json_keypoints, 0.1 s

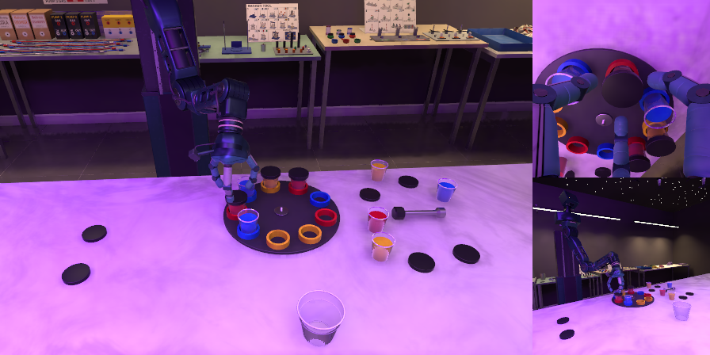R 525 183 98, 1 1 -100, -97 23 -1, 66, tips 0 -39 153, 37 21 152, -37 21 153. Base. Camera 1371 156 671, -83 11 -54, 13 99 0
{"arm": {"points": [523.8, 182.3, 217.6, 566.6, 172.9, 97.8, 482.6, 193.1, 97.4], "thumb": [0.0, -39.3, 152.8], "index": [37.0, 21.4, 152.3], "middle": [-36.8, 21.3, 152.5]}, "base": [0.0, 0.0, 0.000]}

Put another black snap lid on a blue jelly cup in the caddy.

{"arm": {"points": [526.8, 140.5, 230.5, 571.6, 126.5, 110.6, 483.1, 155.8, 110.4], "thumb": [0.0, -44.5, 152.8], "index": [39.6, 23.0, 152.3], "middle": [-39.4, 22.9, 152.5]}, "base": [0.1, 0.0, 0.000]}
